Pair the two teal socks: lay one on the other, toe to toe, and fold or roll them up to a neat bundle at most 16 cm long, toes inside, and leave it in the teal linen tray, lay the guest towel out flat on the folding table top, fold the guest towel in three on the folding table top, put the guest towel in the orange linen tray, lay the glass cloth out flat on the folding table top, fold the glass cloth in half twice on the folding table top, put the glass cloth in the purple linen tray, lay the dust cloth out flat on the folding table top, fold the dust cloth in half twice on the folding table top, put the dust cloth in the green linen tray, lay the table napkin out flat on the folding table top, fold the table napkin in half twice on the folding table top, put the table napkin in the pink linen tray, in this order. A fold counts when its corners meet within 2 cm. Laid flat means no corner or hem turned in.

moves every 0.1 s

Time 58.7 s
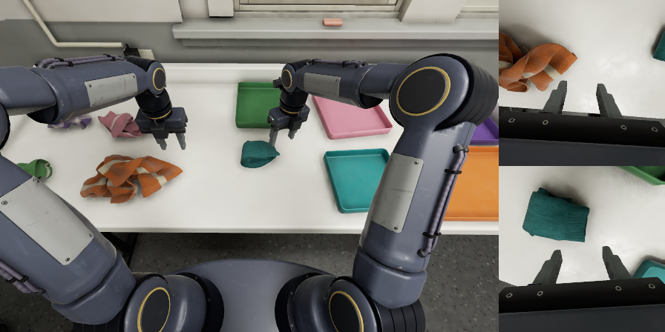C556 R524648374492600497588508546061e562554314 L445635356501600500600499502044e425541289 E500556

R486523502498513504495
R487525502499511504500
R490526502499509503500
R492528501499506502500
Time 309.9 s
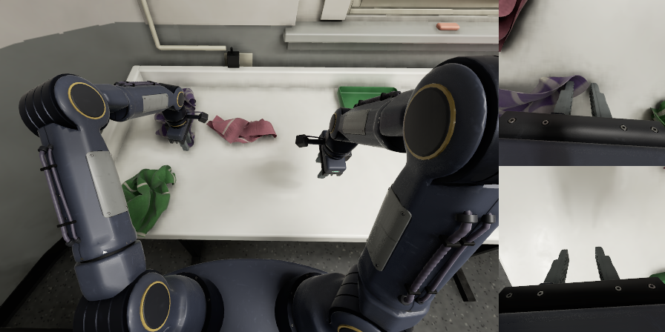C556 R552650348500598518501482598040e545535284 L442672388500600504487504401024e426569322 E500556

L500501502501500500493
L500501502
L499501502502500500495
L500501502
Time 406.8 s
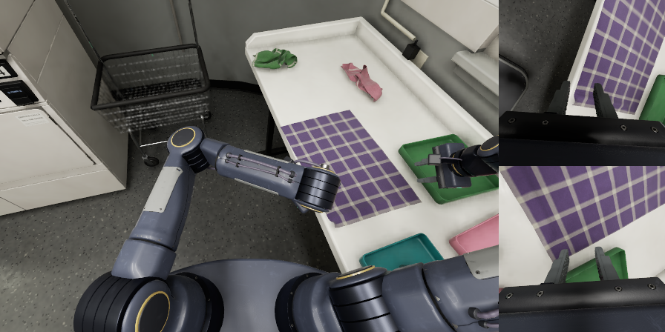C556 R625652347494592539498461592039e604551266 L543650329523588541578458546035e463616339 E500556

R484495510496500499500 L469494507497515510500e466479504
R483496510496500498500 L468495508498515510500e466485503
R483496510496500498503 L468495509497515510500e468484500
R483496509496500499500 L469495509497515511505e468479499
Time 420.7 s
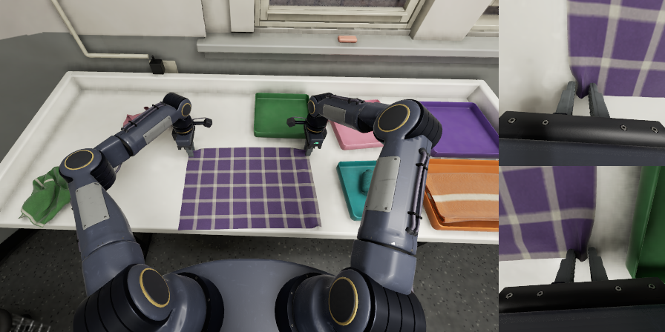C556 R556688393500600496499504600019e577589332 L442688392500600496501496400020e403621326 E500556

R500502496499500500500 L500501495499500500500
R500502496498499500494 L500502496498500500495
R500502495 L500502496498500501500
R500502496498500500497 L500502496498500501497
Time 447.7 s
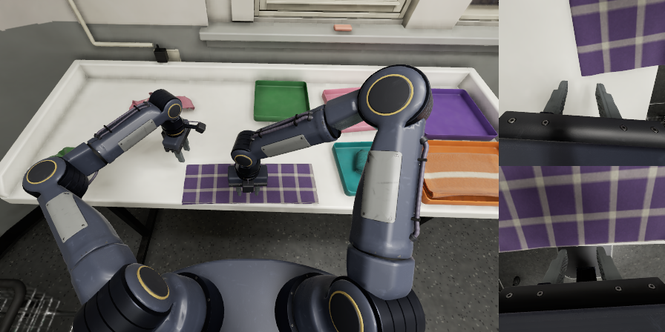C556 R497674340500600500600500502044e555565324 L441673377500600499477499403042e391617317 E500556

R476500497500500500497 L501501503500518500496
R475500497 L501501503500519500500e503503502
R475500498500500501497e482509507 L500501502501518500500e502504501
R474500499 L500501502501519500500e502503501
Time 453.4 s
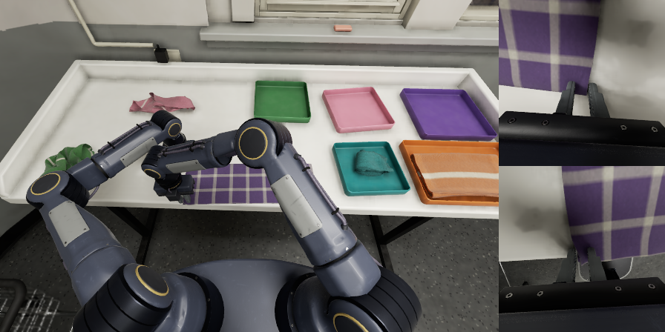C556 R444688340508600500600492503017e507592325 L442688374508600500400508496020e389626313 E500556

R504502499500500498495 L504501500500500498492
R504502499500500498500 L504501499500500497500
R505502499500500497497 L504501499500500497495
R504501499500500496500 L504501499500500497500
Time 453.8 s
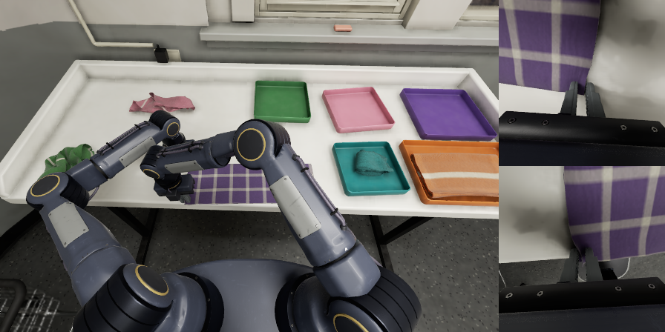C556 R444688340510599500599490503010e506592324 L443688374511599500401511496012e388627313 E500556

R504502498500499497497 L504502499500500497496
R504502499 L504501499
R504501499500500500497 L504502499
L503502499500500500496
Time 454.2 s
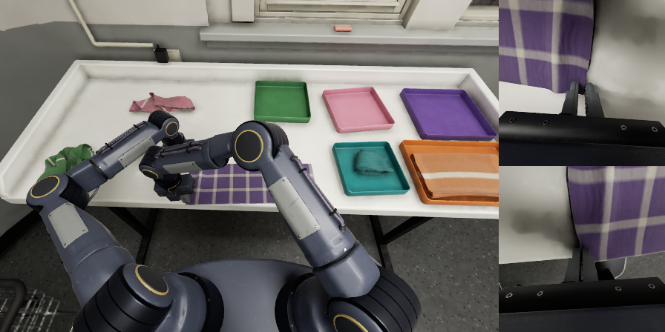C556 R445688340513599500599487503002e505593324 L444688375514599500401514496010e388627312 E500556

R503502499 L502501499
L502502499501500501497
L502502499501500501497
L501502499500500500497
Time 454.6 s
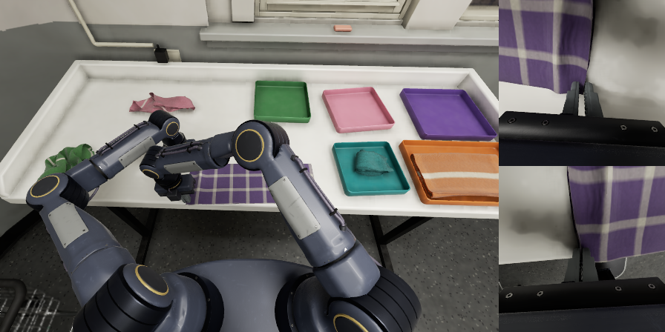C556 R446688340513599500599487503002e505592324 L444688374514599501401514496008e388627313 E500556

L501502500
L500503500500500501497
L500502500
hold
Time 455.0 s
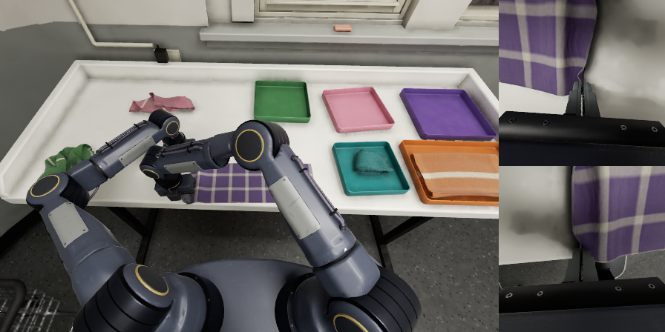C556 R446688340513599500599487503002e505592324 L445687374514599500401514496002e388627313 E500556

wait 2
R501497498 L500499499501500502500
R502493498500499502500 L501495498501500504500
R503487498500499505500 L503491498500500506500
R505483498500500507500 L504486498500500507500
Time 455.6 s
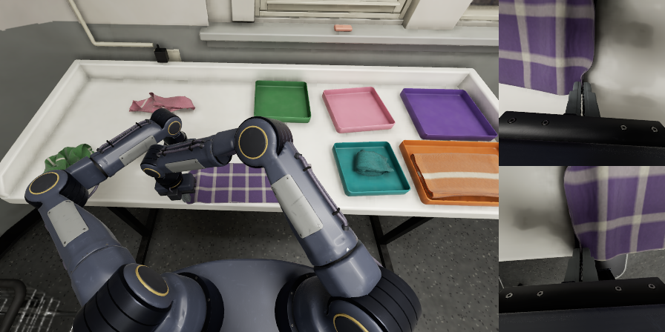C556 R446686340511599500599489504002e508590324 L445685374510600500401510496002e389624314 E500556

R506481499500500508500 L506484498500500508500
R509483499499500509500 L508484499500500509500
R512484500499500509500 L512484500500500510500e517488516
R513486500499500509500 L513485500500500510500
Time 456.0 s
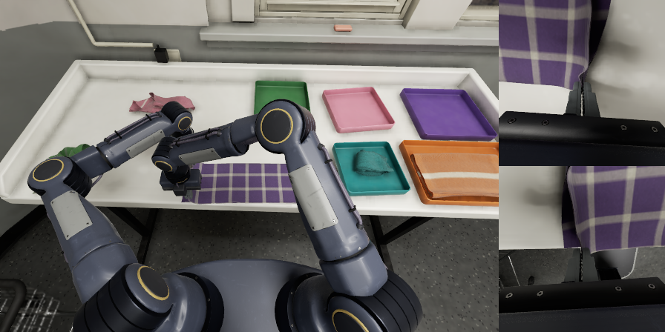C556 R449680340500600500600500504002e518582327 L447680374499600500400499496002e394618319 E500556

R511489499500500508500 L512488499500500508500
R509493499500500506500 L509492499500500505500
R505496499 L505495499
R502498499 L502498499500500501500
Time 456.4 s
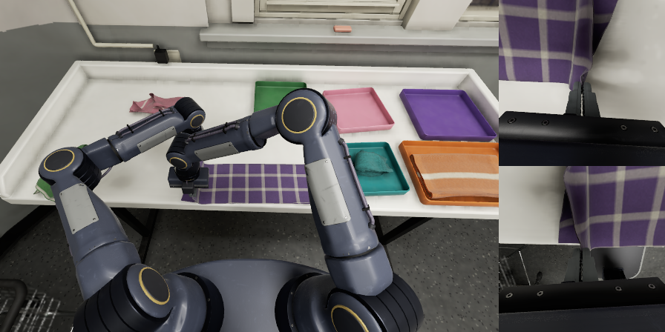C556 R452676340490599499599510504002e525579328 L451677374489599500401489496002e398616323 E500556

hold
hold
hold
R498502499500500499500 L498502499500500498500
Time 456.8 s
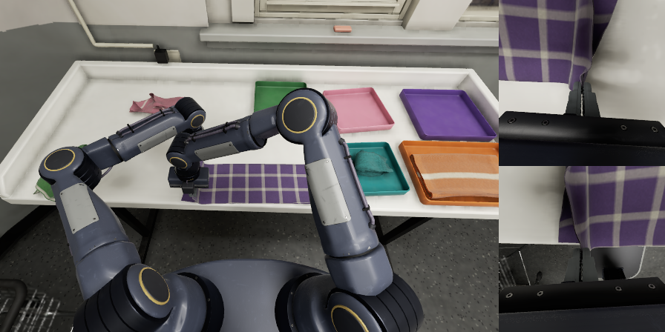C556 R453676340490600499599510504002e525578328 L451677374489599500401489496002e398616323 E500556

R495505499500500497500 L495504499500500496500
R491509499501500495500e482514498 L492507499500500494500
R490511499501500493500 L491509499500500493500
R490512499501500493500 L490511500500500493500
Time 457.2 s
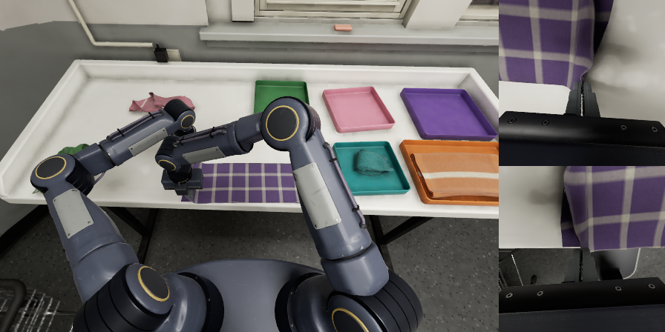C556 R449679340497600500600503504002e519582327 L448679374497600500400497496002e394618319 E500556

R491511499501501493500 L491511500500500493500
R493513499501501495500 L493513499500500493500
R494514499500500497500 L494513499500500494500
R496512499 L496511499501500496500
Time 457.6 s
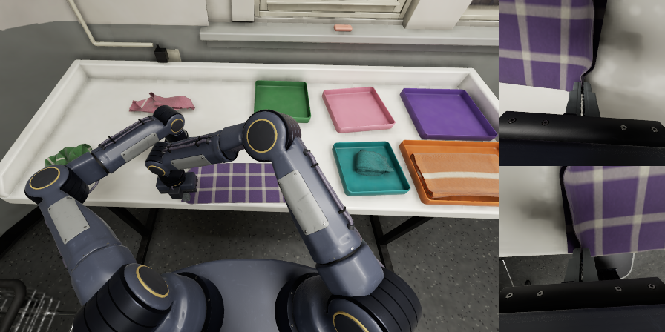C556 R446685340505600500600495503002e511588325 L444685374507600500400507496002e390622315 E500556

R497507498 L498507499501500498500
R499503499 L499504499
L500502499
L500500499500500500500
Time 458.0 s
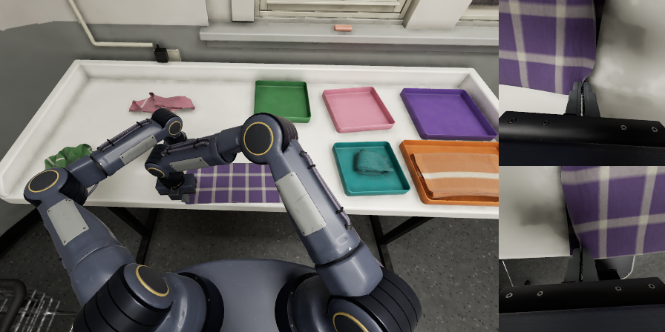C556 R445687340505600500600495503002e509589325 L444686374508600500400508496003e389624314 E500556

L501499499
hold
R500499499500500500521
R499499498
R499499498500500501532
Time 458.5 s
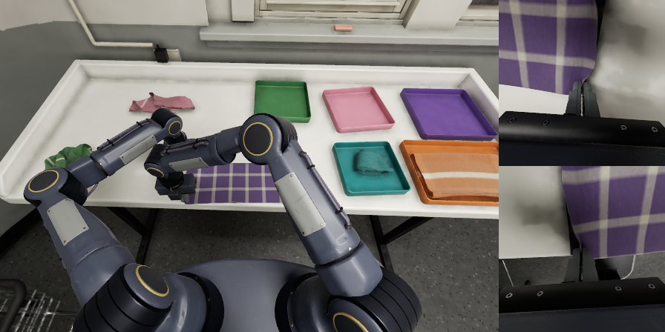C556 R444686340505600500600495503002e509589325 L444686374508600500400508496002e389624314 E500556

R499498499
R501496499500500501535
R501495499
R502495499
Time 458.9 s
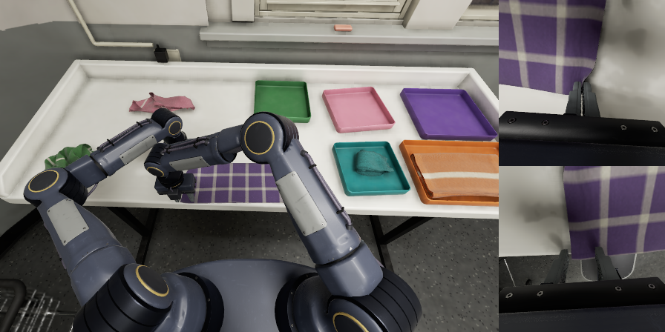C556 R444685340504600500600496503040e509589325 L444686374508600500400508496002e389624314 E500556

hold
hold
R501499499
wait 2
R499499500501500501504
R497499500
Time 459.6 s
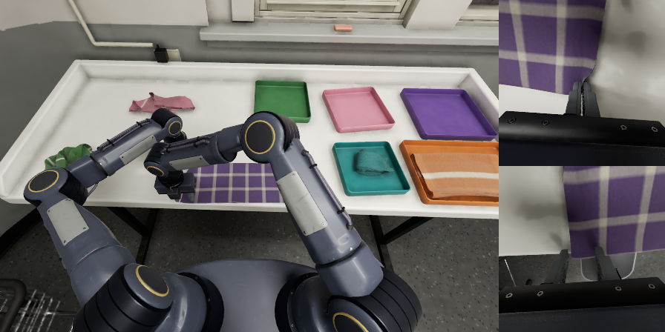C556 R444685340504600500600496503040e510588325 L444686374508600500400508496002e389624314 E500556

R497500500500500501500
R498501500500500501500
R500503501500500501505
R501504500
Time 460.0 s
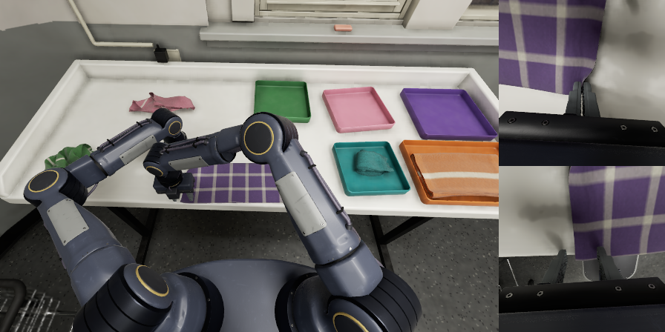C556 R443685340502600500600498503045e509589325 L444686374508600500400508496002e389624314 E500556

R502505500
R501504499
R501502499
hold
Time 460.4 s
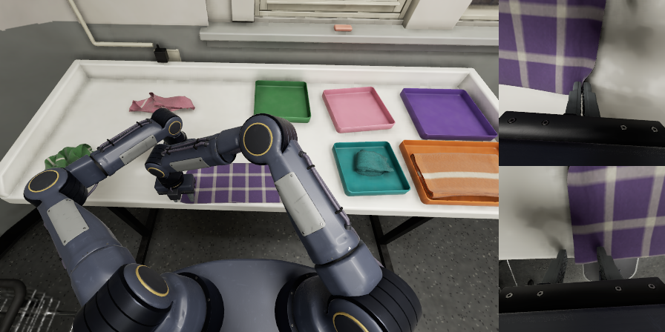C556 R443687340502600500600498503045e509590325 L444686374508600500400508496002e389624314 E500556

R501499499500500500503
hold
hold
hold
R501500499500500500494
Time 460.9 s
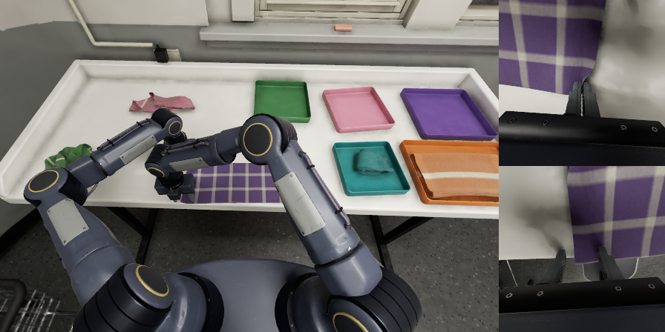C556 R443687340502600500600498503048e509590325 L444686374508600500400508496002e389624314 E500556

hold
hold
R501499499501500500504
R501499499501500500514
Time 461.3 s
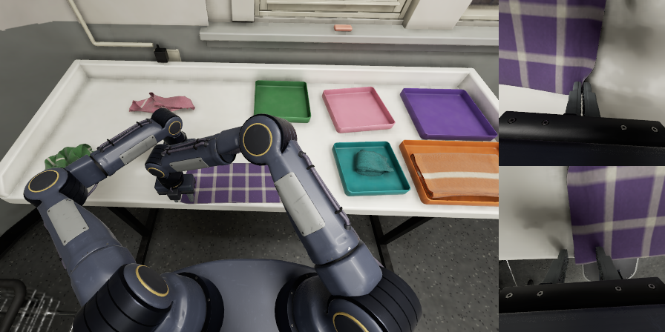C556 R443687340502600501600498503042e509590325 L444686374508600500400508496002e389624314 E500556

hold
hold
R501500499500500501495
R501502499500500501492
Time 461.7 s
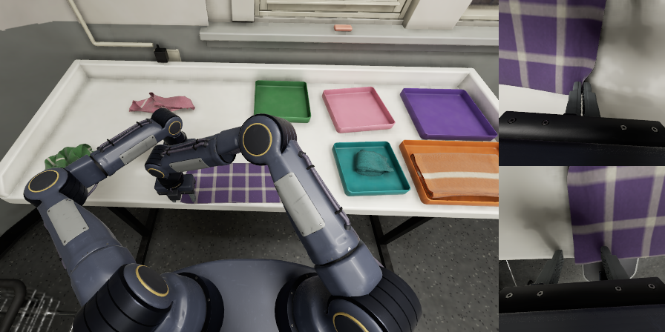C556 R443687340502600501600498503057e509590325 L444686374508600500400508496002e389624314 E500556

R501502499
R501503499
R501503499500500500492
R501503499500500500493
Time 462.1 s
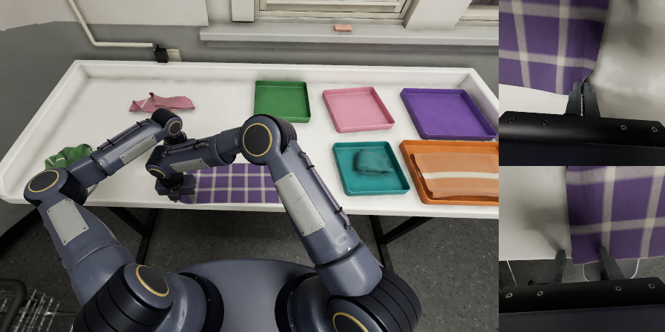C556 R443688341502600501600498503049e509590325 L444686374508600500400508496002e389624314 E500556

hold
hold
R501502499
hold
hold
